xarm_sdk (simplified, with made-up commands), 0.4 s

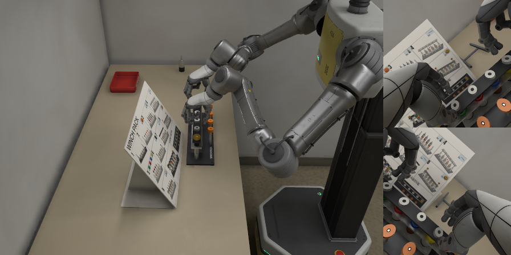R 598 -78 145, 0 0 -100, 99 15 0, 30, tips 15 27 134, 26 73 135, 6 74 135, -11 43 71. L 597 92 145, 0 0 -100, -99 14 0, 33, tips 15 -26 134, 26 -76 136, 6 -75 135, -11 -43 72. Base. Camera 582 1278 988, 3 -80 -59, -100 -3 0
right.set_servo_cartesian([597.5, -77.6, 145.1, 179.9, 0.2, 98.4])
right.set_gripper_position(248)
right.move_thumb(14.7, 26.9, 133.9)
right.move_index(25.6, 73.3, 135.4)
right.move_middle(6.4, 73.6, 135.2)
right.move_ring(-10.8, 43.4, 71.1)
left.set_servo_cartesian([597.3, 91.5, 145.5, 179.8, 0.0, -98.1])
left.set_gripper_position(271)
left.move_thumb(14.5, -26.1, 134.0)
left.move_index(25.6, -76.0, 135.6)
left.move_middle(6.4, -74.5, 135.4)
left.move_ring(-11.2, -43.0, 71.8)
base.move(0.0, 0.0, 0.0)

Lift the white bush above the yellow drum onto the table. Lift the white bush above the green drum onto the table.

right.set_servo_cartesian([597.5, -77.4, 144.3, 180.0, 0.2, 97.9])
right.set_gripper_position(253)
right.move_thumb(14.7, 26.9, 134.9)
right.move_index(25.6, 74.3, 135.4)
right.move_middle(7.4, 74.4, 135.4)
right.move_ring(-10.8, 43.4, 72.3)
left.set_servo_cartesian([597.1, 90.7, 144.7, 180.1, -0.1, -98.0])
left.set_gripper_position(252)
left.move_thumb(14.5, -27.1, 134.0)
left.move_index(25.6, -74.0, 135.6)
left.move_middle(6.4, -74.8, 135.0)
left.move_ring(-11.2, -43.9, 71.8)
base.move(0.1, 0.0, 0.0)
